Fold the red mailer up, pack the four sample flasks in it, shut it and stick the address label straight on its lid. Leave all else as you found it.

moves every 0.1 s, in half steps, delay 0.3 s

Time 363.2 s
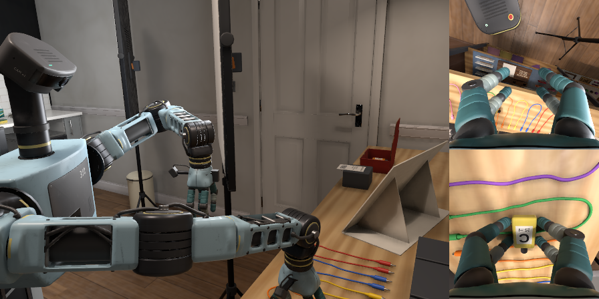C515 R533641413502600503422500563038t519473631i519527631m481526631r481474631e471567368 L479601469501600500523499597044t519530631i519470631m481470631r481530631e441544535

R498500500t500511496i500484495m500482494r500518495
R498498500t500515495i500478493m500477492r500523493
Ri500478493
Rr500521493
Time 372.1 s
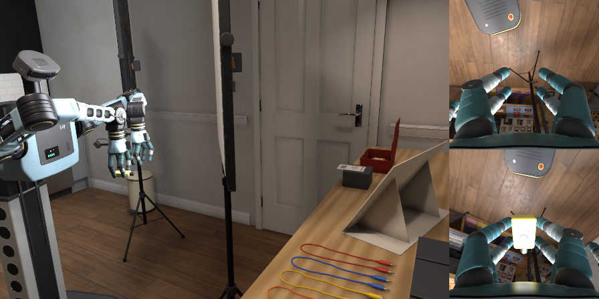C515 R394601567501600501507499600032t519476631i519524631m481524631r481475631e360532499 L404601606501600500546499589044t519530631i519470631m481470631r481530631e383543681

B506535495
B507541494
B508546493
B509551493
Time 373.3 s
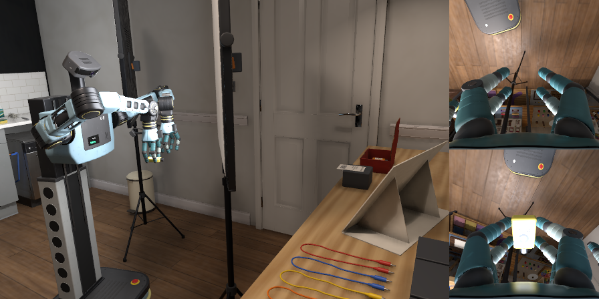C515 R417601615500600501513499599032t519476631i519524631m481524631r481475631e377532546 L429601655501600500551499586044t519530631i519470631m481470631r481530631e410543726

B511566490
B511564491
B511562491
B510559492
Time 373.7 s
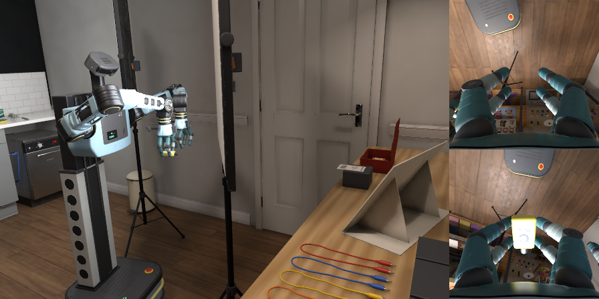C515 R429601639500600501515499599032t519476631i519524631m481524631r481475631e387532571 L442601678501600500553499585044t519530631i519470631m481470631r481530631e425543750

B509555492
B509551493
B508547493
B507542494
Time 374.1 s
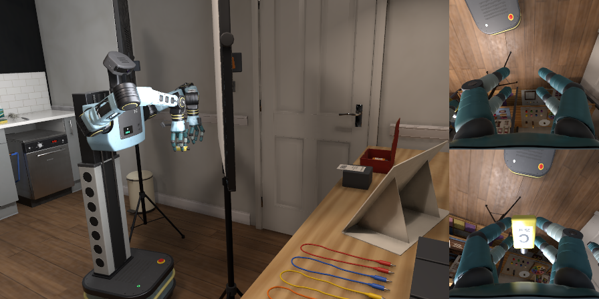C515 R442602663500600500518500598032t519476631i519524631m481524631r481475631e400532598 L457601701501600500556500583044t519530631i519470631m481470631r481530631e443543776

B506536495
B505530496
B504524496
B503517497
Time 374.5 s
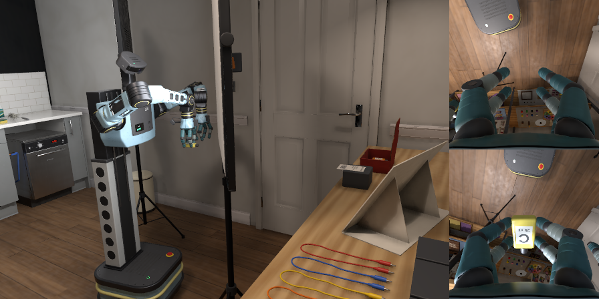C515 R450601676500600500520500598032t519476631i519524631m481524631r481475631e406532611 L465601714501600500557500582044t519530631i519470631m481470631r481530631e452543788

B502511498
hold
B501504499
B503510499
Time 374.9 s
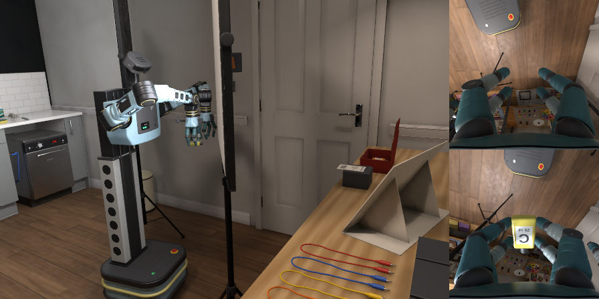C515 R454601683500600500521500598032t519476631i519524631m481524631r481475631e410532620 L470601721501600500558500582044t519530631i519470631m481470631r481530631e458543796

B505518497
B507526496
Rt500512497r500522492 B509533495
B511540493
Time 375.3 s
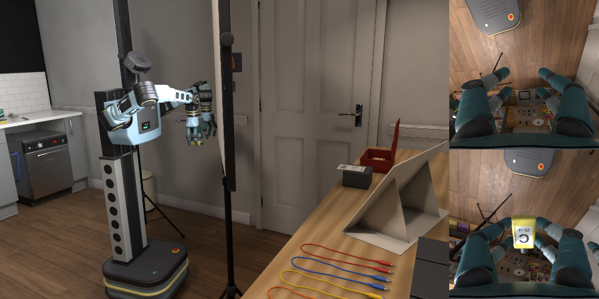C515 R456601685501600501522499598032t519476631i519524631m481524631r481475631e413532624 L472601723502600500558499581044t519530631i519470631m481470631r481530631e462543800

B513546492
B514551492
B515555491
B516559490
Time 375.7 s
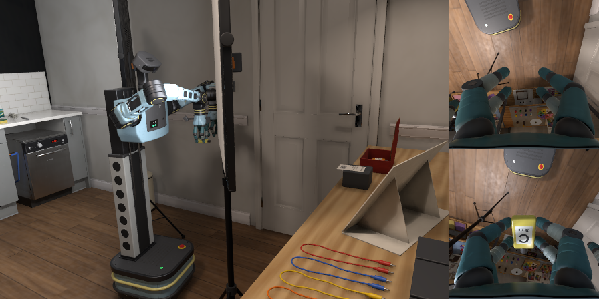C515 R465601696501600501523499597032t519476631i519524631m481524631r481475631e419532633 L481601734501600500560499580044t519530631i519470631m481470631r481530631e470543808

B518562490
B518564490
B518565489
B518565489
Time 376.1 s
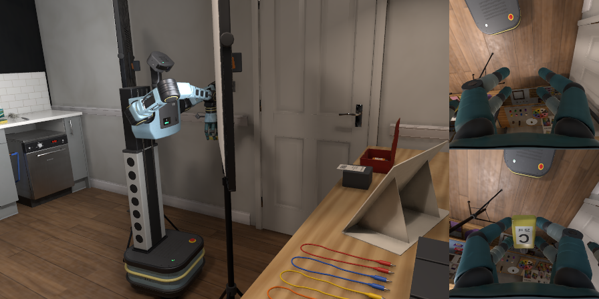C515 R479601714501600501526499597032t519476631i519524631m481524631r481475631e431532651 L497601751501600500562499579044t519530631i519470631m481470631r481530631e487543825

B519564489
B518563490
B517560490
B516556491
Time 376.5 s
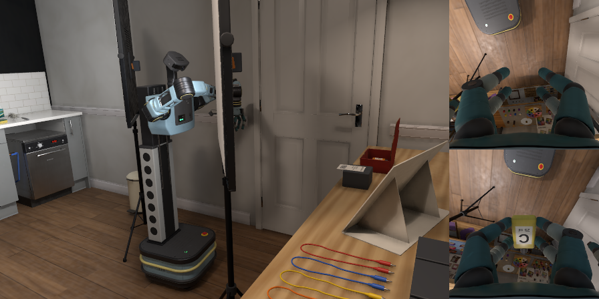C515 R497601734500600500529499596032t519476631i519524631m481524631r481475631e446532672 L516601770501600500564499577044t519530631i519470631m481470631r481530631e508543844

B515552491
B513547492
B511541493
B509534495
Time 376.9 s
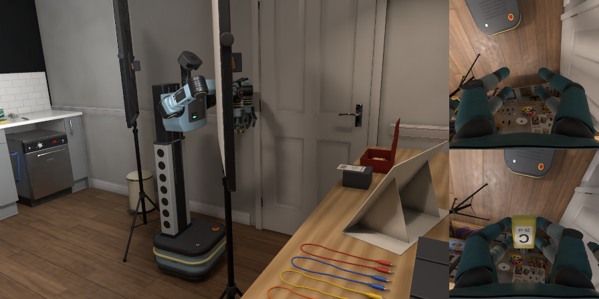C515 R516601753500600500532500595032t519476631i519524631m481524631r481475631e465532695 L535601789501600500567500574044t519530631i519470631m481470631r481530631e533543865

B508527496
B506520496
B503513497
hold
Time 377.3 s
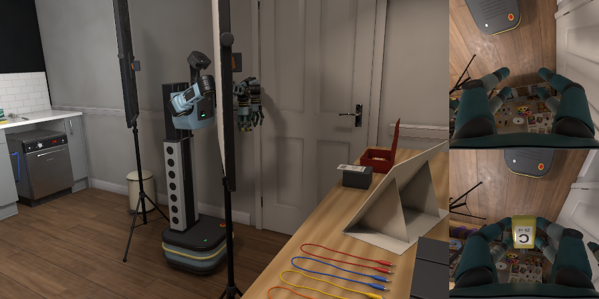C515 R525601762500600500533500594032t519476631i519524631m481524631r481475631e472532704 L545601798501600499568500573044t519530631i519470631m481470631r481530631e543543873

hold
hold
hold
hold
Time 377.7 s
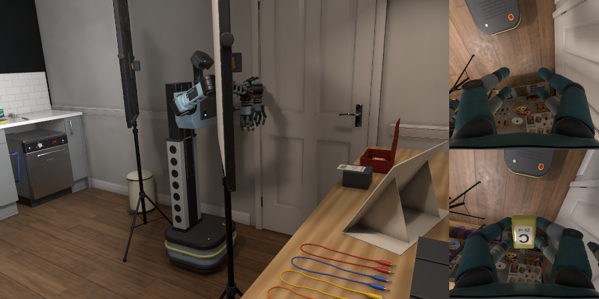C515 R528601765501600500534499594032t519476631i519524631m481524631r481475631e475532708 L548601800501600500568499573044t519530631i519470631m481470631r481530631e547543877

hold
hold
hold
hold
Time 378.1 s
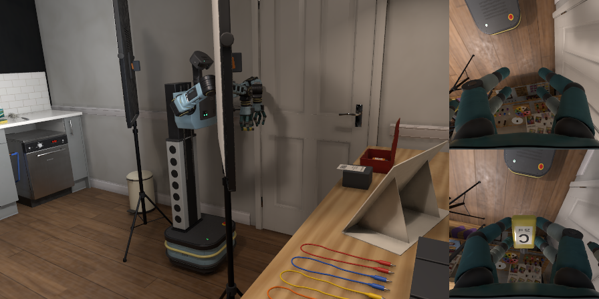C515 R528601765500600500534499594032t519476631i519524631m481524631r481475631e476532708 L548601800501600500568500573044t519530631i519470631m481470631r481530631e547543877

B503500500
B507500500
B512500500
B517500499
